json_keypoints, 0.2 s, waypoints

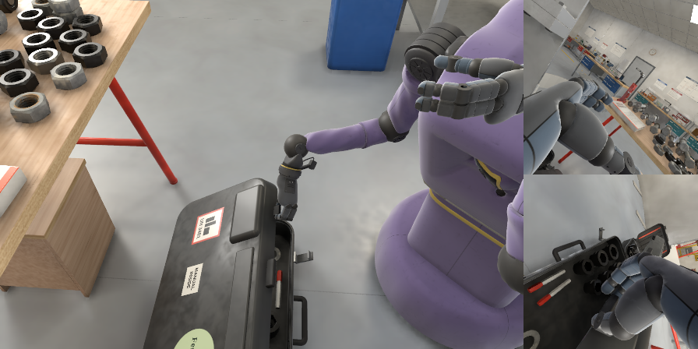R 473 -429 360, 28 -28 -92, 56 82 -8, 28, tips 18 16 106, 26 60 106, 7 60 107. L 550 -97 1021, 36 -92 -15, -93 -35 -10, 83, tips 17 11 104, 26 -92 107, 7 -92 107. Camera 982 74 1296, -44 -51 -74, -75 66 0
{"right": {"points": [439.5, -396.3, 469.8, 459.9, -449.3, 361.4, 486.8, -409.7, 357.8], "thumb": [17.8, 16.3, 105.8], "index": [26.3, 59.8, 106.5], "middle": [7.2, 59.9, 106.5]}, "left": {"points": [506.7, 13.7, 1039.0, 502.7, -114.6, 1015.3, 598.1, -78.5, 1025.8], "thumb": [16.8, 10.8, 104.2], "index": [26.3, -91.8, 106.5], "middle": [7.2, -91.8, 106.5]}}

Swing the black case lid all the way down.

{"right": {"points": [424.5, -384.4, 424.4, 444.5, -427.5, 313.0, 463.1, -400.0, 310.7], "thumb": [17.8, 42.3, 97.8], "index": [26.3, 41.2, 98.7], "middle": [7.2, 49.1, 103.7]}, "left": {"points": [506.8, 13.3, 1039.1, 502.8, -115.0, 1015.4, 598.3, -78.9, 1025.9], "index": [26.3, -91.7, 106.6], "middle": [7.2, -91.7, 106.6]}}
